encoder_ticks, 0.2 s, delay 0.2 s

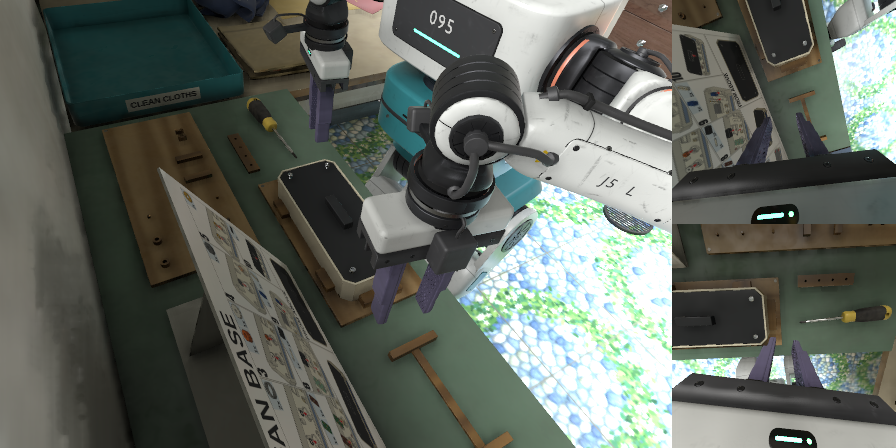R joints 91 36 -78 135 -80 98 -61, 280 -112 91, -1 0 -100, -33 -94 0, 30. L joints 107 55 -90 103 102 -102 -61, 443 279 154, 0 0 -100, -94 33 0, 45. Torso joints 277. Base. Camera 698 427 583, -45 -50 -74, -80 60 9
3087,2455,1160,3581,1140,3167,1357,30,3263,2679,1026,3215,3214,892,1355,45,277,0,0,2048

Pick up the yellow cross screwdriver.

3086,2454,1160,3581,1140,3167,1358,30,3264,2682,1026,3217,3213,892,1354,45,277,0,0,2009
